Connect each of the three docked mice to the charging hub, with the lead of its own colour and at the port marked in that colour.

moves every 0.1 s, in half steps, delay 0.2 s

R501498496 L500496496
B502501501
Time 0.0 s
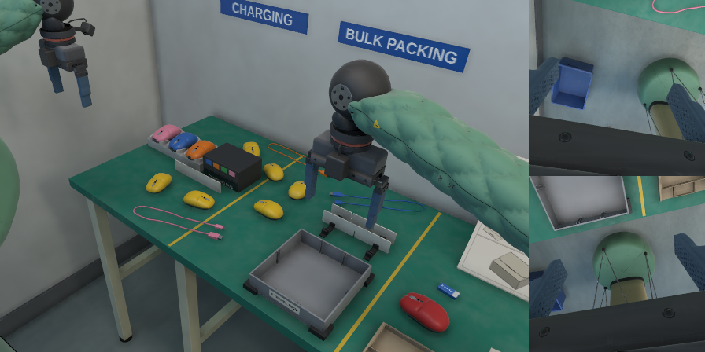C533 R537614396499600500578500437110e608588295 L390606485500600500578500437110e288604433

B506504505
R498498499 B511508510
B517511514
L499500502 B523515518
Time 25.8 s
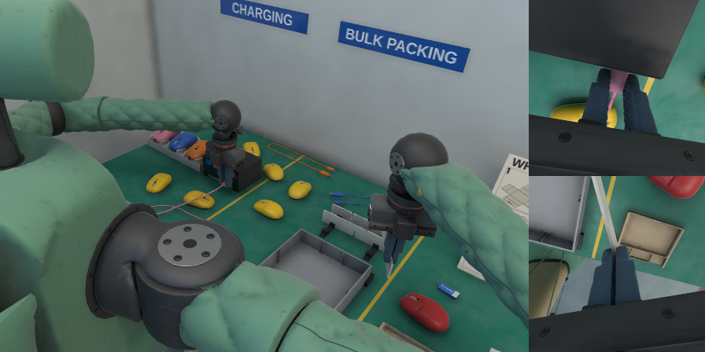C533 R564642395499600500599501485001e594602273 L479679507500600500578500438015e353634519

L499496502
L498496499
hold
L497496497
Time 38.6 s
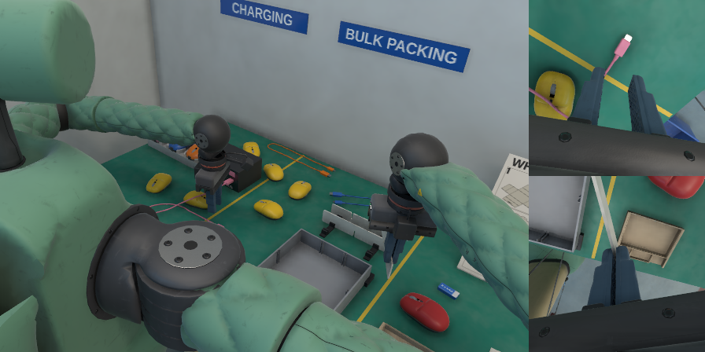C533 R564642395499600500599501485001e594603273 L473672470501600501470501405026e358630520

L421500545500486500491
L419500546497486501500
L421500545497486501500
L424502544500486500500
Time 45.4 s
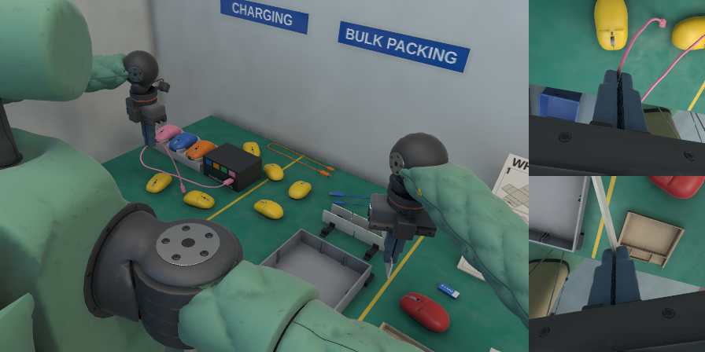C533 R564642395499600500599501485001e594602273 L426647508501600500580499440003e302615506

L489480517500472500500
L489480517500470500500e502486501
L491482518500472500500
L491482518500472500500
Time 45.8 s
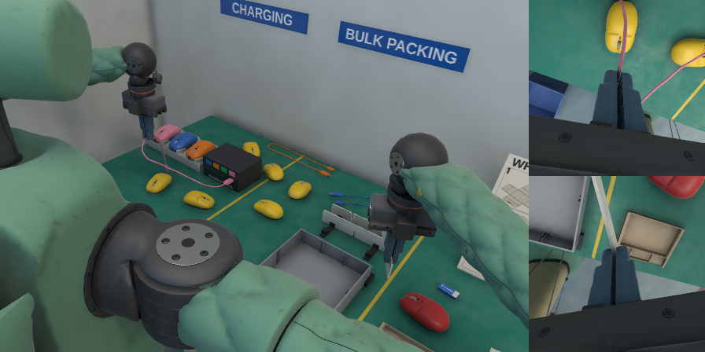C533 R564642395499600500599501485001e594602273 L425644512501600500590500457003e301613506

L491486518500472500500
L492488516502476501500
L493490512502480501500
L495492509500486500500
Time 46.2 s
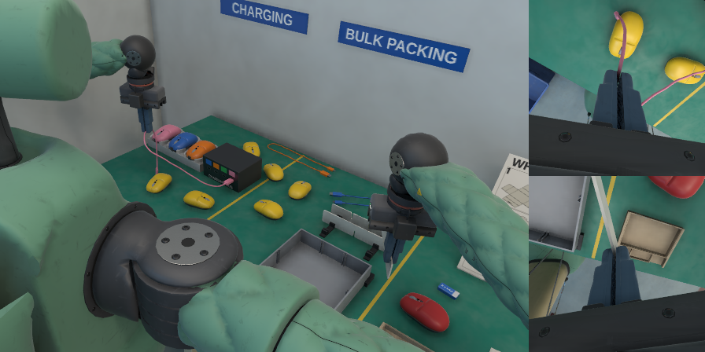C533 R564642395499600500599501485001e594602273 L423641516500600500597500477003e300611505

L496494505501492498500
hold
hold
hold
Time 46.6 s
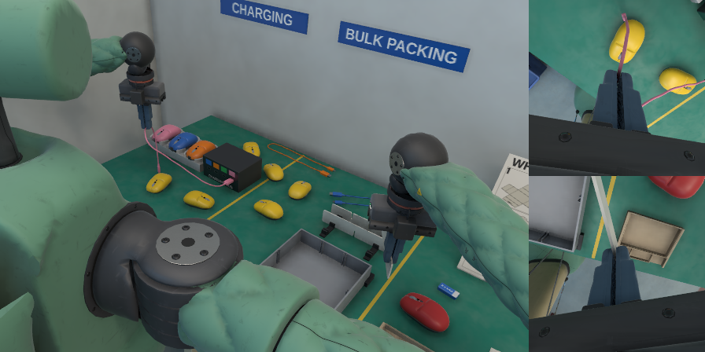C533 R564642395499600500599501485001e594602272 L423640518501600501599500485003e300611505

hold
hold
hold
hold
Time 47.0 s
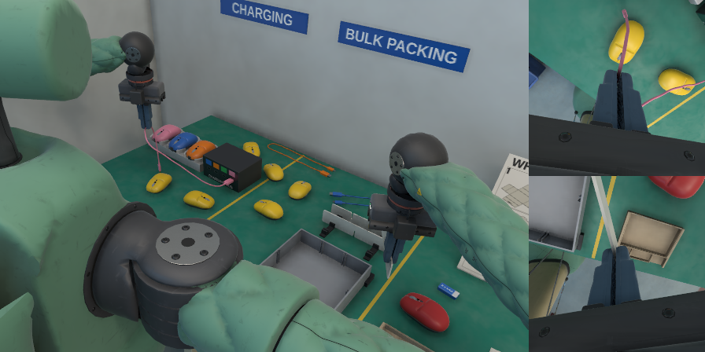C533 R564642395499600500599501485001e594602272 L423640518501600501599500485003e300611505

hold
hold
hold
hold
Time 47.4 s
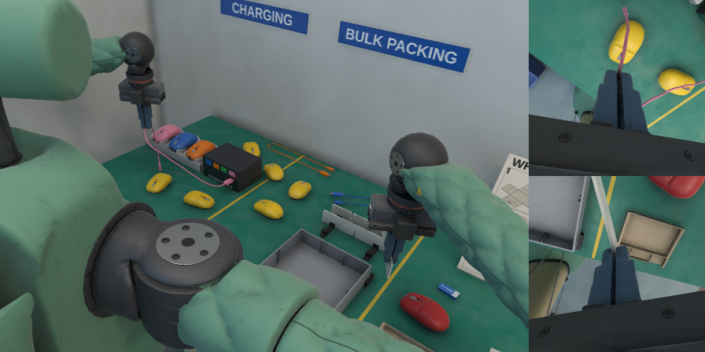C533 R564642395499600500599501485001e594602272 L423640518501600501599500485003e300611505

hold
L492498504500494500500
L488498510500488500500
L483498517500482500500
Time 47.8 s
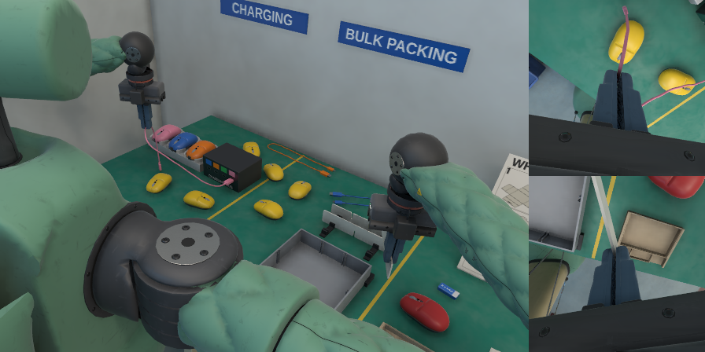C533 R564642395499600500599501485001e594602272 L423640518501600501599500486003e299611505

L482498521500480500500
L482498521500476500500
L482500519500474500500
L483500517500472500500
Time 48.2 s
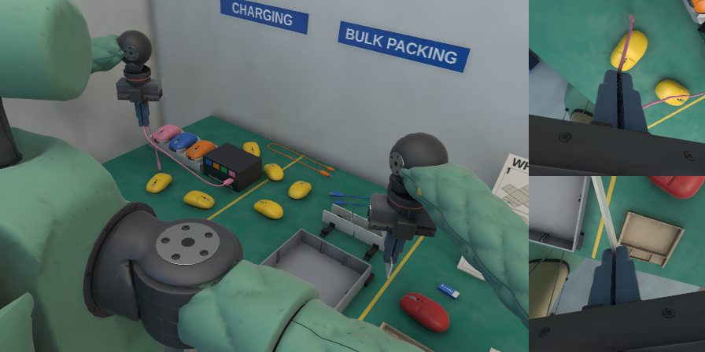C533 R564642395499600500599501485001e594602272 L420640522500600501600500501003e297611504

L485500516500472500500
L489500513500472500500
L490500509500474500500
L491500507500474500500e500496500
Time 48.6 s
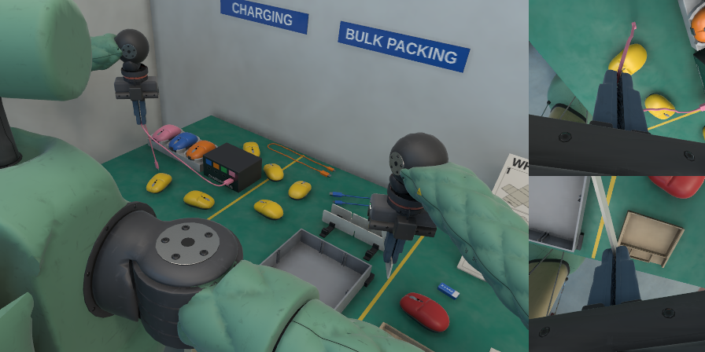C533 R564642395499600500599501485001e594602272 L417641526500600501598500521003e296611503

L492500505500472500500
L494502504500472500500
L495504502501472498500
L495502502501474498500
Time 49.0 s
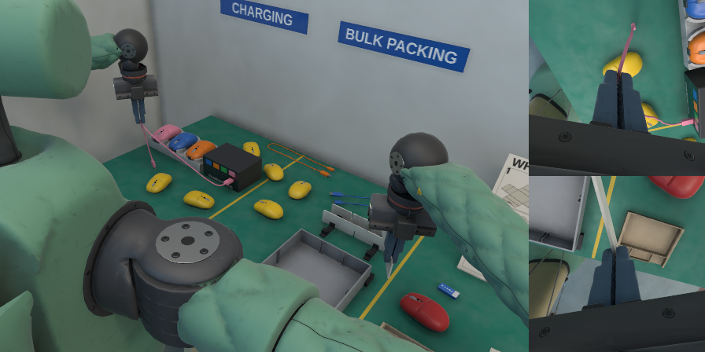C533 R564642395499600500599501485001e594601272 L416641527500600500592500540003e295611502

L496502500500474500500
L496504499500472500500
L499508497500474500500
L498518489500480500500
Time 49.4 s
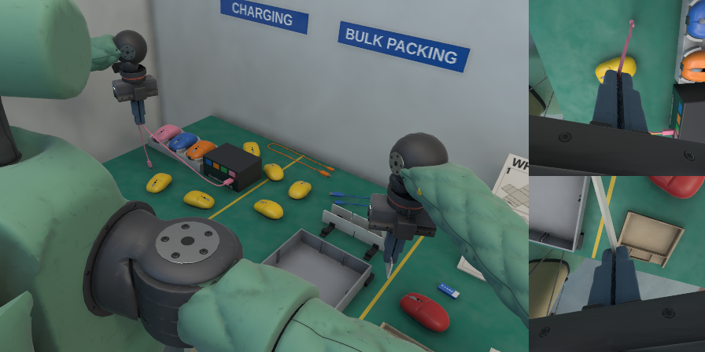C533 R564642395499600500599501485001e594601272 L416642528500600500582500557003e294611502

L498528478500488500500
L499534470
L498536465500496500500
L498536465e499512497
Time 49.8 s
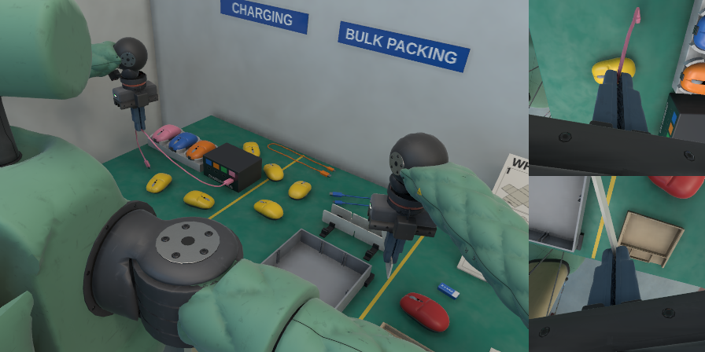C533 R564642395499600500599501485001e594601272 L416648524500600501576500565003e293614501

Re507506511 L498534465500502500500
L500534466501506498500
L501536464500508500500
L502534467500508500500
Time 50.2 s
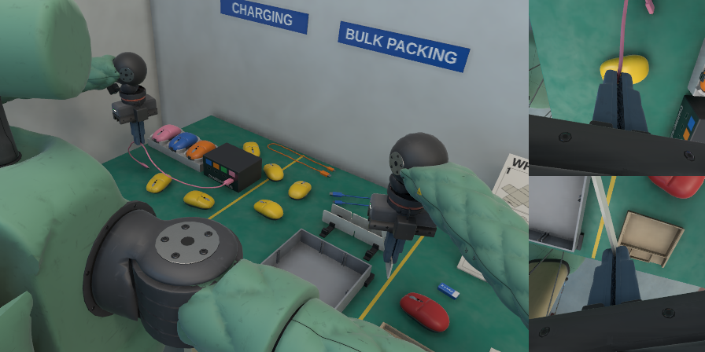C533 R564642395499600500599501485001e594602272 L416656517500600501577500564003e292617500

L503536465500508500500e502512501
L500534466498510499500
L501534464498510499500
L502534467501510498500
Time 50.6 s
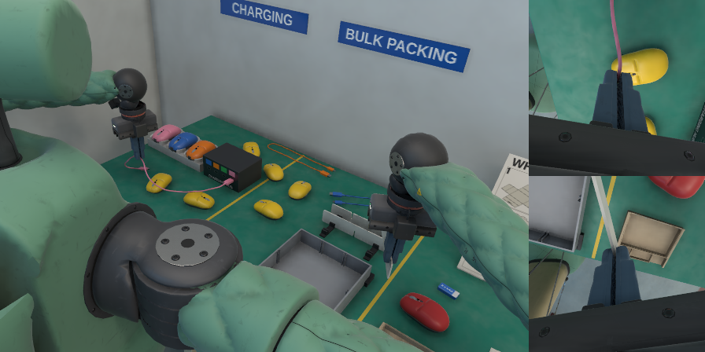C533 R564642395499600500599501485001e594602273 L417664510500600500580500559003e292619500

L503536465501512498500
L501534464500516500500
L501536464500520500500
L503536463500522500500
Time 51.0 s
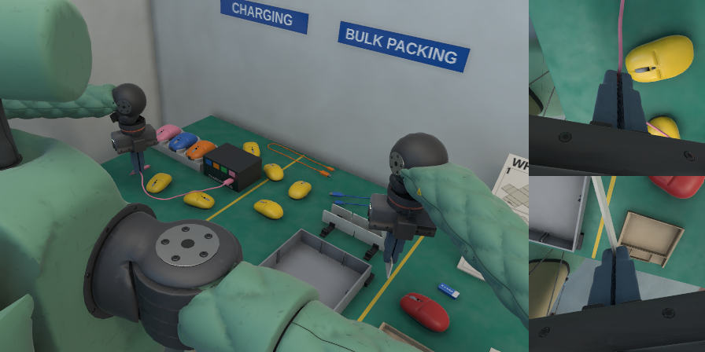C533 R564642395499600500599501485001e594602273 L418671503500600501585500552003e291623499

L503534465500522500500
L502532467500522500500
L500528472500522500500
L500524477500518500500
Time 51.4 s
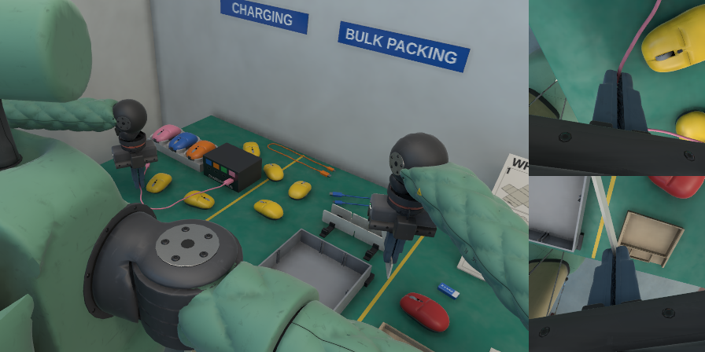C533 R564642395499600500599501485001e594602273 L419679496500600501593500538003e292627499

L500516483500512500500e505504504
L500508489
hold
hold
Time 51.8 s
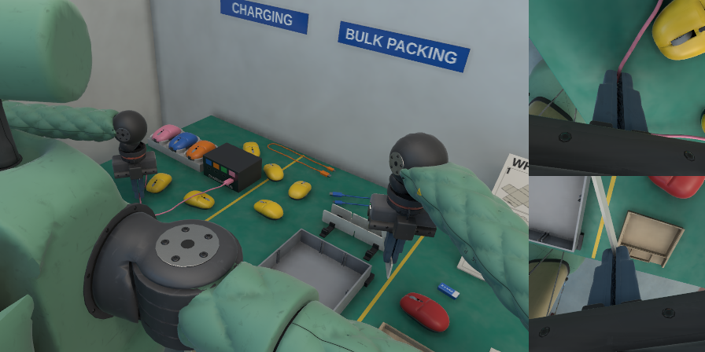C533 R564642395499600500599501485001e594603273 L419683493500600501596500529003e293628499

hold
L496498499501502498517
hold
L498498499500500500500
hold
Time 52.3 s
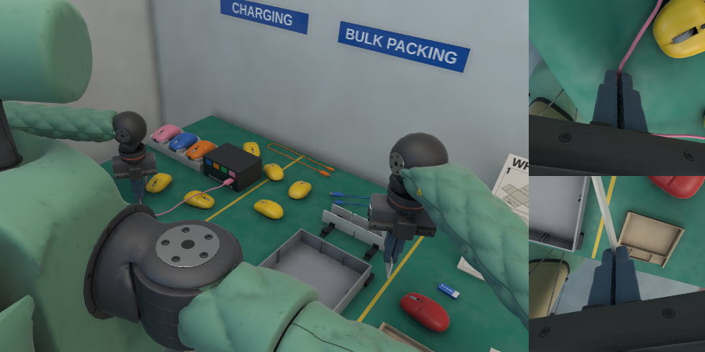C533 R564642395499600500599501485001e594603273 L419683492500600501596499528020e293628499

L498498499
hold
hold
L496482505
L496466511500502500505
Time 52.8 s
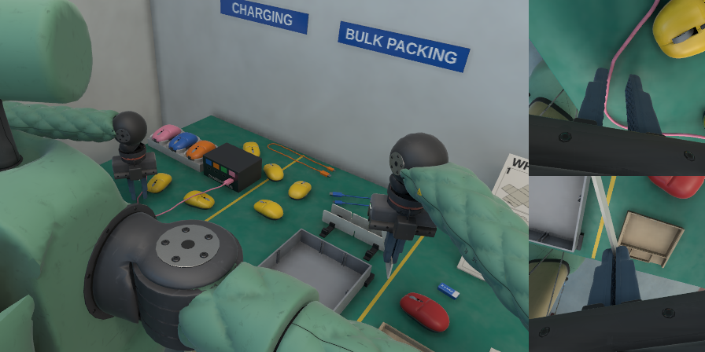C533 R564642395499600500599501485001e594603273 L419683492500600501596500528020e293628499

L493452523500504500500
L491448535500506500500
L487462557500508500500
L485486574500510500500
